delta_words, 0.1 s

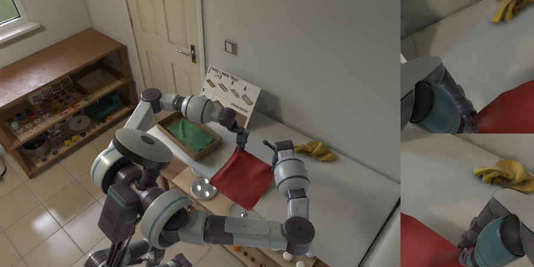R 319 1409 1122, -32 94 -8, 66 28 70, 0, tips 20 49 153, 30 65 156, 6 61 155. L 153 1410 1280, -7 94 -32, -65 -29 -70, 0, tips 22 -44 155, 30 -62 155, 6 -62 155. Base. Camera 2293, -4 71 71, 100 6 0

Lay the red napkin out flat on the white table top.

R right 15 down 13 away 15 tipright 1t503519493i499486495m500494497 L right 15 down 11 away 17 tipaway 0t502475492i499511495m501507496 B500500500
